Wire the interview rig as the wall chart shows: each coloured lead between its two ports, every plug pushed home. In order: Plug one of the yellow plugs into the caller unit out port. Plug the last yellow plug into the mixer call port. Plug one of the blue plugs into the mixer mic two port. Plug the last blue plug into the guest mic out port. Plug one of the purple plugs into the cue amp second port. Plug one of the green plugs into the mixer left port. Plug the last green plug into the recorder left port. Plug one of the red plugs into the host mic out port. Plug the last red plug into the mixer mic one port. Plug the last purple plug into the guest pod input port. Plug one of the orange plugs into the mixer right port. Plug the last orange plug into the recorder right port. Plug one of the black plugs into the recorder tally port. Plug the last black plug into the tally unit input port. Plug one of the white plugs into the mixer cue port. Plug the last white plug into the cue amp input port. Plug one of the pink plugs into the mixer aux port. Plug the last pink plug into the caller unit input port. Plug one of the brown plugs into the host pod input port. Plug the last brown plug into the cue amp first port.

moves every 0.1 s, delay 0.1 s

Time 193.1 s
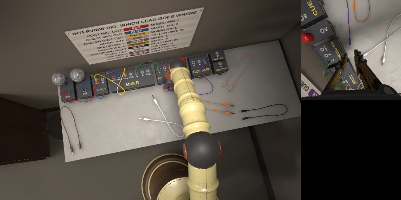C578 R527790334492600501484500401024e541663245

R521527498500502500500
R511532499500502499500
R504533498
R501530498
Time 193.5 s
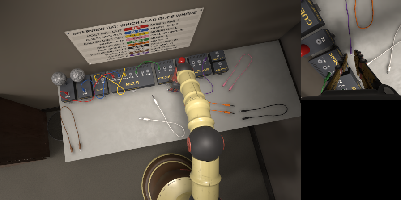C578 R534803334491600501481499402024e545668249

R501524498
R501521498
R501516498
R501513498
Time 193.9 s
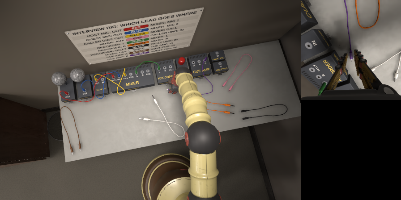C578 R534814334492600501480499402024e545675254

R501508499
R501505499
hold
R501501499
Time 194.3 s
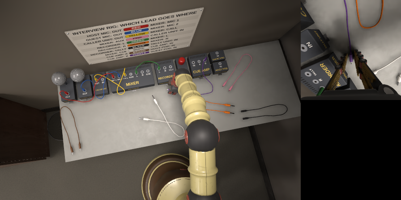C578 R534818334492600501480500402024e545677255

hold
R501501499500500501476
hold
hold
hold
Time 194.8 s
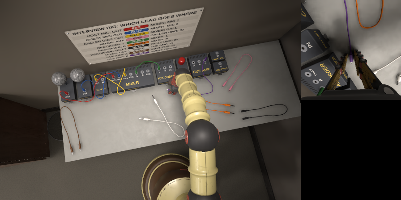C578 R534818334491600501480499402024e545677256

hold
hold
hold
hold
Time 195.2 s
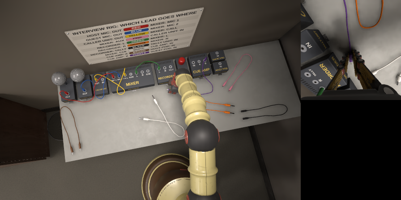C578 R534818334491600501480499402011e545678256

hold
hold
hold
hold
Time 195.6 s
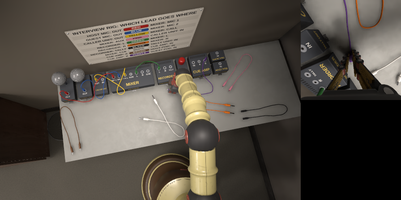C578 R534818334491600501480499402011e545678256

hold
hold
R501487499503498500500
R501475498506495499500
R501466498510492498500
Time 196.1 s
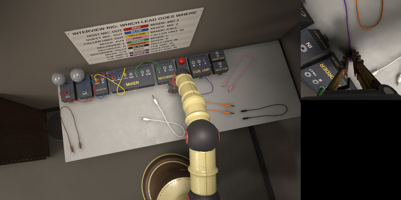C578 R535817334491600502481500402010e545676254

R502465498512489497500
R505466501512488496500
R508468504512488495500
R513470507513488494500
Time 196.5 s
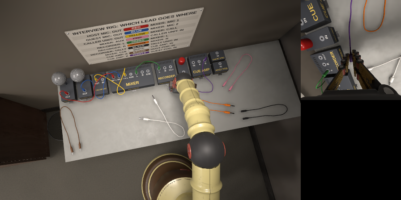C578 R536801334494598520499519402010e545662241

R520472509514488493500
R528477511514490493500
R534483514515491493500
R538489517516492493500
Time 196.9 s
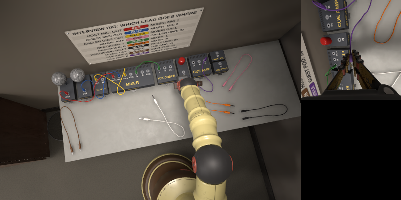C578 R545791340498592539517539409010e549657233

R538494518516494492500
R537496516517496492500
R535495515517496492500e512506505
R535495514517496491500
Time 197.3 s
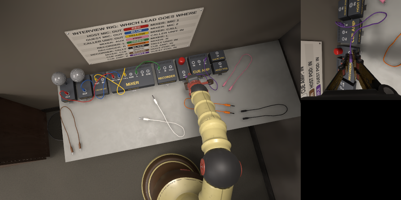C578 R559789347503582557529554421010e553658232

R538494516516496489500
R541495516515496488500
R541494518514496487500
R537496516511495486500
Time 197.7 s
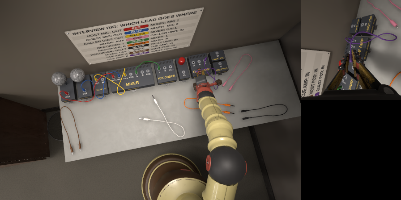C578 R574787354509566575543565438010e558662234

R533496514510494485500
R528496511508492485500
R525496510507490485500
R523496510507490485500
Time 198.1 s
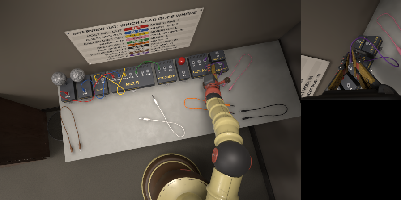C578 R588786361513552585562562452010e565668238

R522497509506490485500
R521498507506489485500
R521497507506489486500
R520498508506489486500
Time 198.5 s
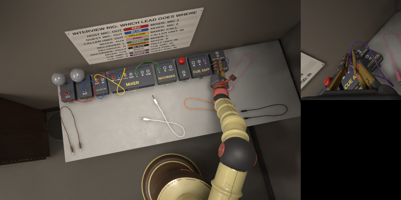C578 R597785366510541591581550469010e572674241

R519497510506489486500
R517499513507489486500
R515501515508489486500
R510504517508489487500
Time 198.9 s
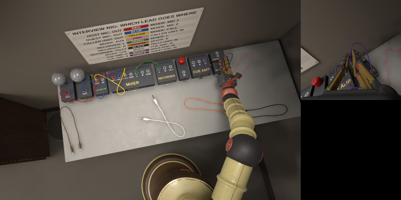C578 R605785371502531595593534488010e580681245

R506504519508489487500
R500505521509489487500
R496506521510490488500
R495508519510491490500
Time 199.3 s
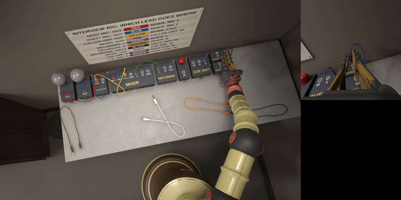C578 R608787380490520598599515507010e587693251

R496511517510493492500
R497516513507496495500
R497520509504498497500
R497516505
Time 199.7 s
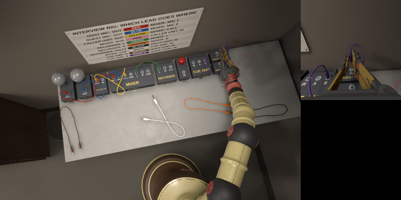C578 R607793388481509598598502519010e591708257

R498511501
hold
R499500499
hold
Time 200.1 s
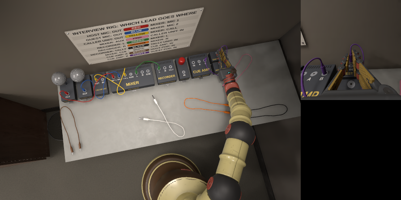C578 R606799389481507598598500519010e591714259

hold
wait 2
R498497499
R497497499
hold
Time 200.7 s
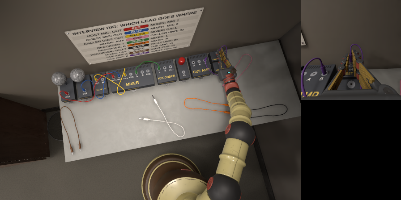C578 R606799389481507598598500519010e591714259

hold
hold
R499499499
R499501499
R499502499
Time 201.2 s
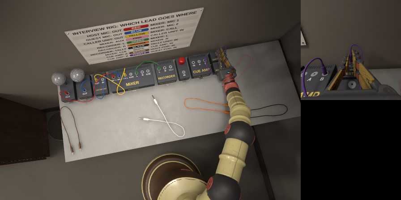C578 R606799389481507598598500519010e591714259

R499503499
R499503499
R499504498
R499504498
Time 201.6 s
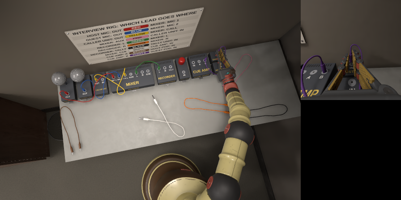C578 R606801389481507598598500519010e591716259

R498506497499500500500
R497507497
R497507496498500500500
R497507496
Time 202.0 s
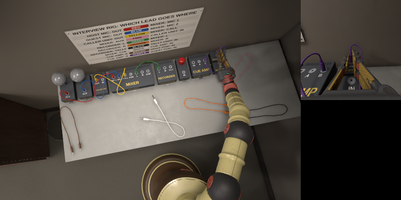C578 R606803389481507598598500519010e591718260

R497508496
R497510496
R497512496
R497512496
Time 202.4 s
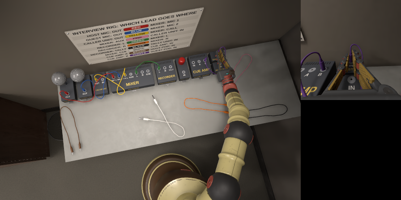C578 R606804389481507598598500519010e591719260

hold
hold
R498502497
R498497498
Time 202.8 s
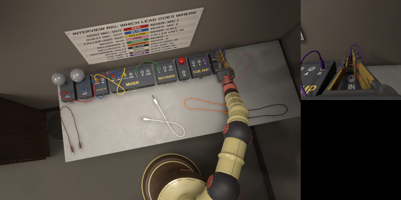C578 R606805389481507598598500519010e591720260

R498496498
hold
hold
R498496498500500500514
R498496498500499500510
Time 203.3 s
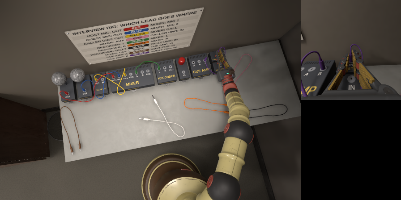C578 R606805390481509598598500519010e591718260

hold
hold
hold
hold
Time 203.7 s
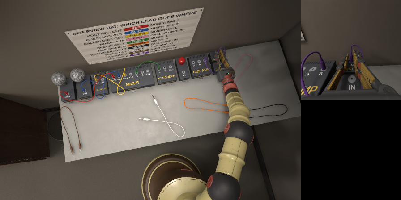C578 R606804389481509598598500520021e591718260

hold
hold
hold
R502493485
R505489473
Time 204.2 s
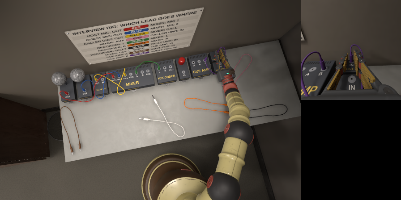C578 R606804387480509598598500520021e592716259

R504490478
R500496492500500500500
hold
hold
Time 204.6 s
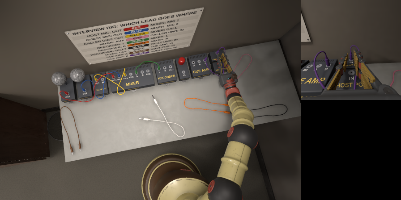C578 R607802382481509598598501519021e592713256

R499498499500500500505
R501491492497502501500
R503484482492505503500
R503478478490509505500
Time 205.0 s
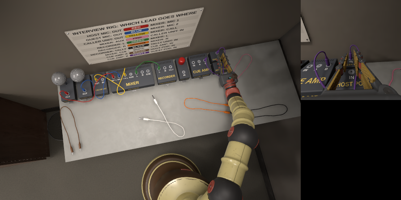C578 R608800380483512598599502517021e592711255

R502479480490512507500
R502483484490513508500
R502486486491514509500
R502487487492514510500
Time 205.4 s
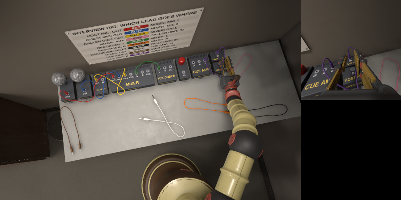C578 R610793372498525597599514499026e586693248

R502488486493514510500
R503489485494514510500
R503491484494514511500
R503492483495514512500
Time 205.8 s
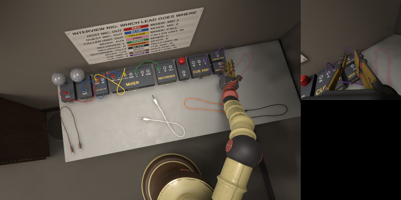C578 R612789366513536593593527477026e580682243

R503493483495514512500
R504495482494514512500
R505497481493514512500
R506498478493513512500
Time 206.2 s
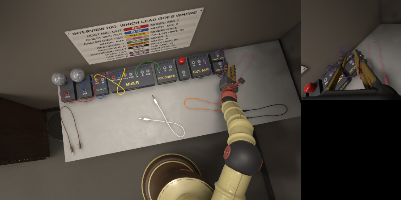C578 R614787359524546585580540456026e575674238

R507499475491511511500
R508499472489509511500
R509500469487508511500
R509500470485507510500
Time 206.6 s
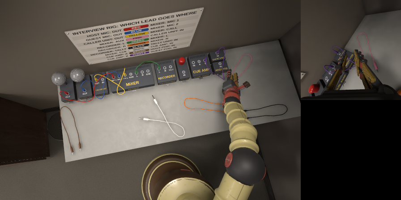C578 R617787348527562574565545439026e573666233

R508499473485506510500
R508499476485505508500
R507500479487505507500
R505499482489504508500
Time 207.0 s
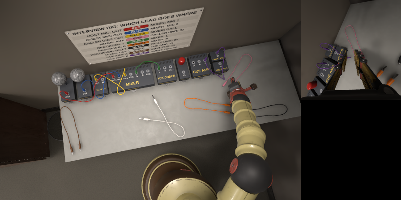C578 R620788337524579556554537425026e574660229

R506500477488505509500
R509500470486506509500
R510501466484507508500
R510503465483506507500
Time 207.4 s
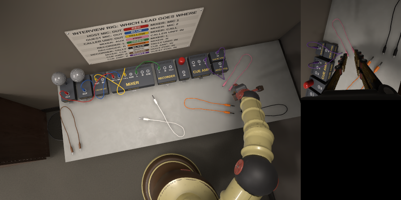C578 R623789327517591539543528414026e577657227

R508507467483505505500
R507511470483504504500
R506515476484504504500
R504517483486504504500
